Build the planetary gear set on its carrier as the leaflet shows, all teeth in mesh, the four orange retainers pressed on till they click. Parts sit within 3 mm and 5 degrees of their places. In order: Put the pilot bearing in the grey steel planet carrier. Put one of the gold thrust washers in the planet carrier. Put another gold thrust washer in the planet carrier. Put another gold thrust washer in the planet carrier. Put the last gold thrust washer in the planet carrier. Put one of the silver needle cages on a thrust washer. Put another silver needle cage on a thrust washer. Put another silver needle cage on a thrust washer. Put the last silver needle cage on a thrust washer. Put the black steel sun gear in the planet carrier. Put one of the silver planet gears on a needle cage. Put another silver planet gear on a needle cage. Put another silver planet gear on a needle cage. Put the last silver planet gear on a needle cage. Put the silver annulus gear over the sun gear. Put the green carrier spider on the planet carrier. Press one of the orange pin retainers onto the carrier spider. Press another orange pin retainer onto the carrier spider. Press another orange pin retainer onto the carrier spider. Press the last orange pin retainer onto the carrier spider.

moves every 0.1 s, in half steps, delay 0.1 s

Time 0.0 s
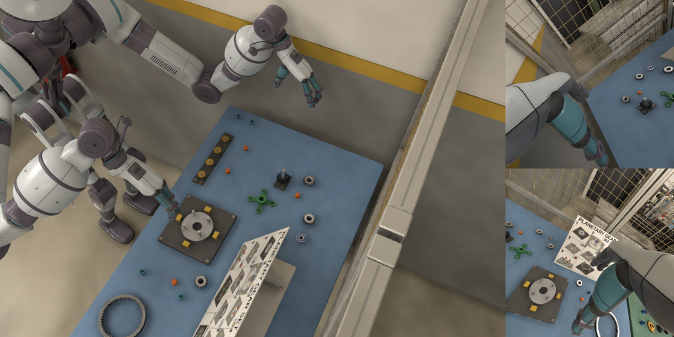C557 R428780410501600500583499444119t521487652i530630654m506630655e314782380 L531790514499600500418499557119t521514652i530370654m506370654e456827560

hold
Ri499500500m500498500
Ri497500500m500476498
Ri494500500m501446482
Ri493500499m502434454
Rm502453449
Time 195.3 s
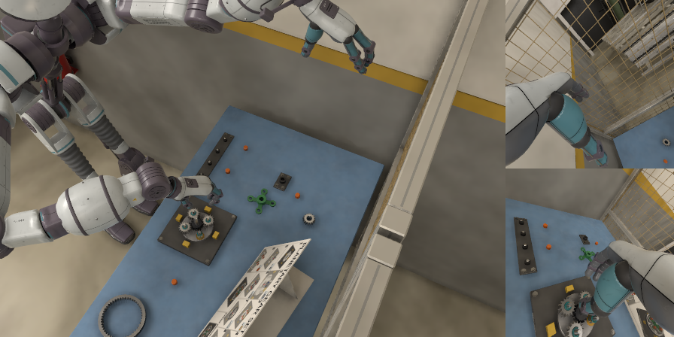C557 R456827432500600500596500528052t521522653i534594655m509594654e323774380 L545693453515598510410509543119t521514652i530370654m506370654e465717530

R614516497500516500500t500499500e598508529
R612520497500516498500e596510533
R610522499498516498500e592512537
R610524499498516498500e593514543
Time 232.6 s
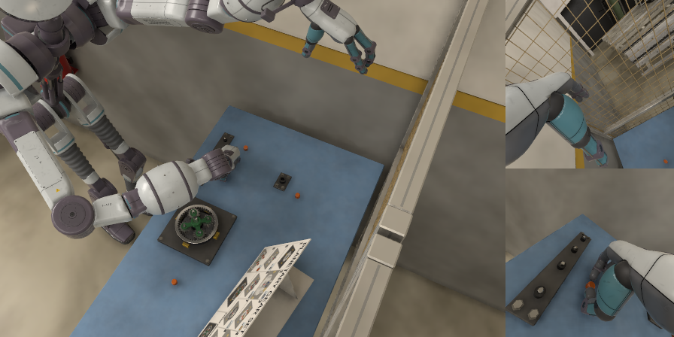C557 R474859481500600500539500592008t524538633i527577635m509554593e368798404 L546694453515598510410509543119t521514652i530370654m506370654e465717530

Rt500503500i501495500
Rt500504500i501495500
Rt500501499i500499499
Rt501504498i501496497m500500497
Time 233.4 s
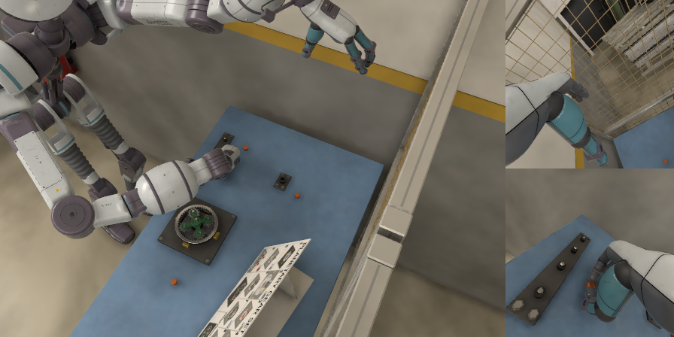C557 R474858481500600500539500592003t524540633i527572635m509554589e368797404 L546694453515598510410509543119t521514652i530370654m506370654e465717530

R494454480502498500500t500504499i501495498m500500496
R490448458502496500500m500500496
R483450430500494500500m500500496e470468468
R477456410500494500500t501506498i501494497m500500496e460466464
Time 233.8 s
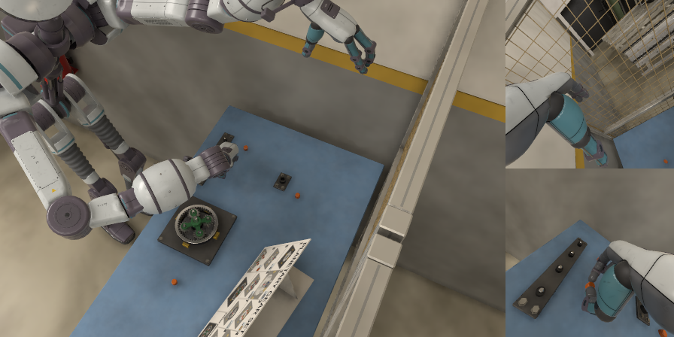C557 R473849478501600500538499593003t524540633i527572636m509554584e366794401 L546694453515598510410509543119t521514652i530370654m506370654e465717530

R473458396500492500500t501507497i501493496m500501497e454470463
R473460396500492502500t501508497i501492496m500501498e456476467
R473462396500492502500t501509496i502491495m500501498e458476470
R475462396500494502500i502490495m500501499e460476472
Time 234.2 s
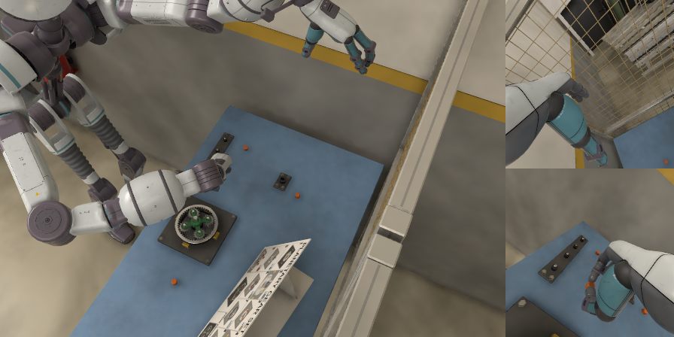C557 R467840458501600501533499594003t524540633i527572636m509555580e357788394 L545694453515598510410509543119t521514652i530370654m506370654e465717530

R475460396498494500500m500501499e462474476
R473466398498492502500e466476480
R475482406500492502500t501510496e472482484
R479506420500494502500
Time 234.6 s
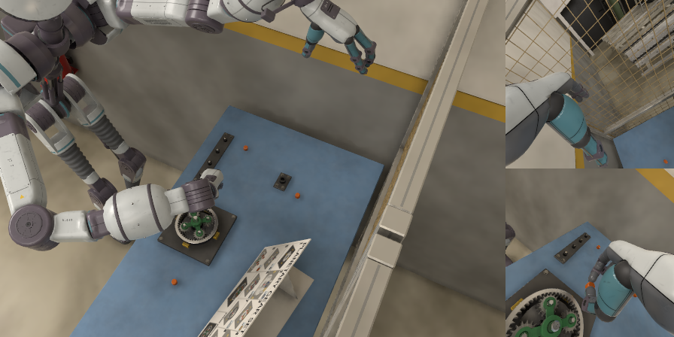C557 R462832438501600500528499596004t524540633i527572636m509556579e349783389 L546693453515598510410509543119t521514652i530370654m506370654e465716530

R489532450498496502500
R496546478
R500544498t501509496i501491495
R500530500t501506498i501494497
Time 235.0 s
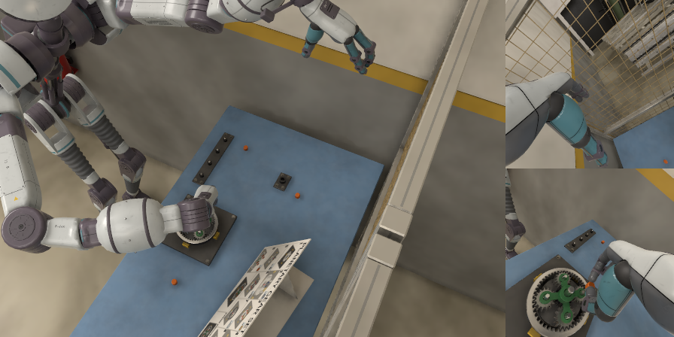C557 R459837427500600501525499597004t524540633i527572636m509556579e345784388 L545694453515598510410509543119t521514652i530370654m506370654e465717530

Rt501505498i501495497
R498506502500498500500t501504498
hold
R502502500500500500500i501496498
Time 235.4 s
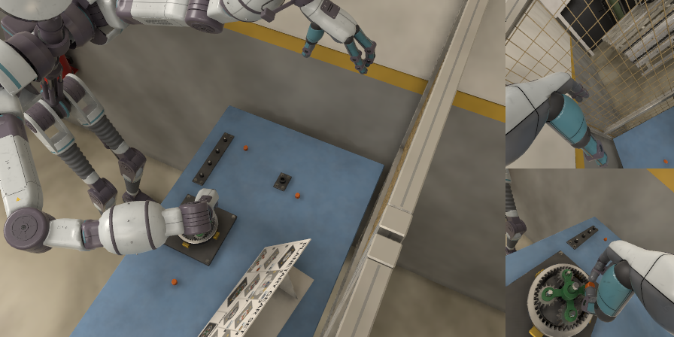C557 R459841427500600500525500597004t524540633i527572636m509556579e346786388 L546694453515598510410509543119t521514652i530370654m506370654e465717530

hold
R502502500
R502504500
R502508500
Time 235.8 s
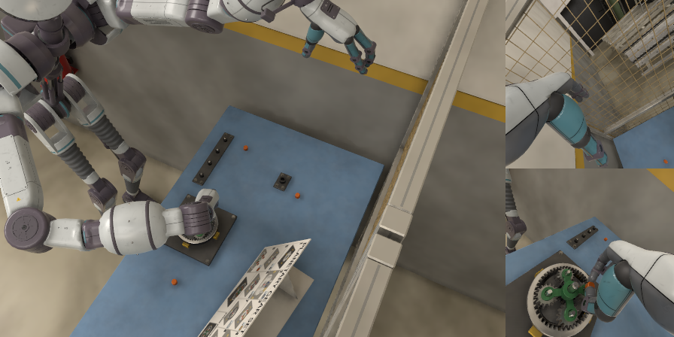C557 R459841427500600500525500597004t525540633i527572636m509556579e346786388 L546694453515598510410509543119t521514652i530370654m506370654e465717530

R500510500
R500510500498500500500
R500508500
R500506502
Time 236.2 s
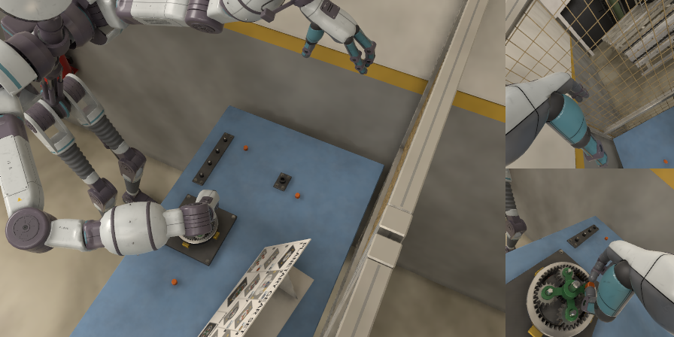C557 R459843427500600500525500597004t525540633i527572636m509556579e346787389 L546694453515598510410509543119t521514652i530370654m506370654e465717530

R500508500
R500508500
R500508500
R500508500i501495497
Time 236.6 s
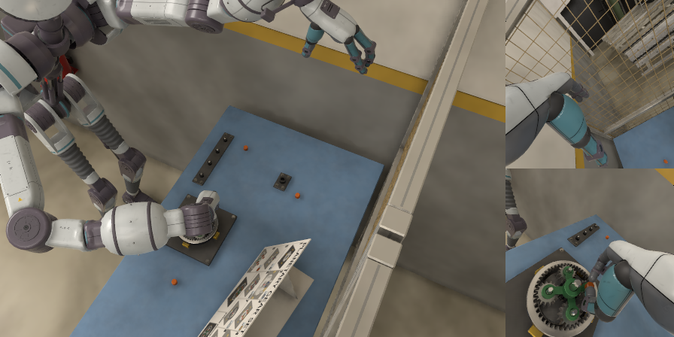C557 R459844427500600499525500597004t525540633i527572636m509556579e346788389 L546694453515598510410509543119t521514652i530370654m506370654e465717530

R500510500t501506498i501494497
R500512500t501507498
Rt501508498i501493497e500498498
R500514500t501509497i501492496
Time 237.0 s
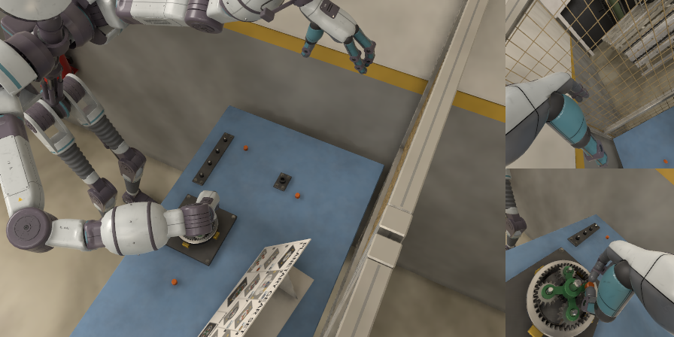C557 R459844427500600499525500597004t525540633i527572635m509556579e346788389 L545694453515598510410509543119t521514652i530370654m506370654e465717530

R498516500t501510497i501491496
R498518500i502491496
hold
R500522500
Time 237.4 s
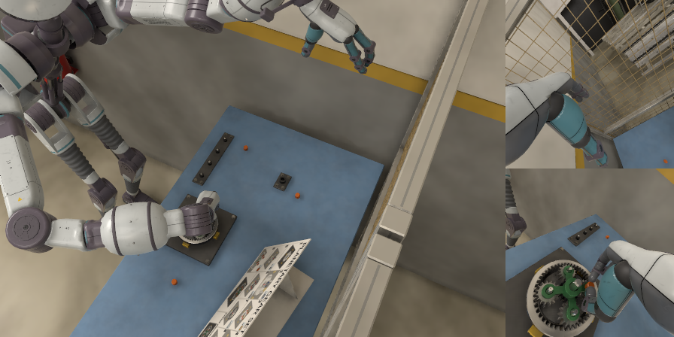C557 R459845427501600499525501597004t524540632i527572635m509556579e346787389 L545693454515598510410509543119t521514652i530370654m506370654e465717530

R498524500
R500500498 L502502498
R500500498
hold
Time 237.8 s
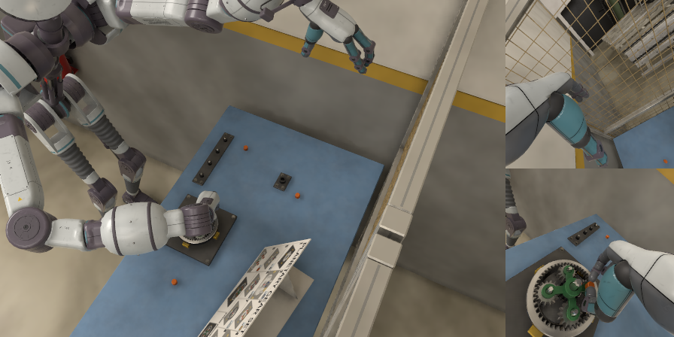C557 R459845427500600499525501597004t524540633i528572635m509556579e346788389 L545694454515598510410509543119t521514652i530370654m506370654e465717530

hold
hold
hold
R498500500
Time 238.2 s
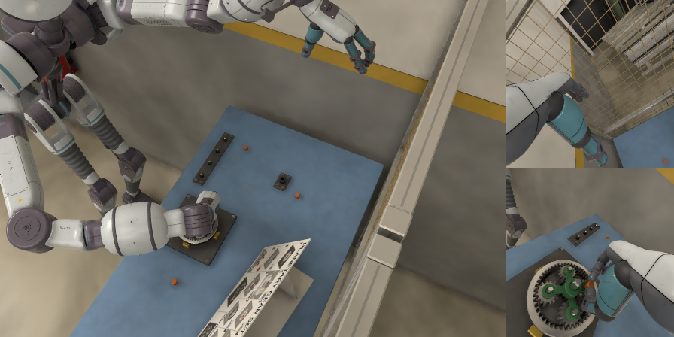C557 R459845427500600499525501597003t524540633i528572636m509556579e346788389 L545694453515598510410509543119t521514652i530370654m506370654e465717530

R498496500
R500494500
hold
R500496502t501509496i501490494
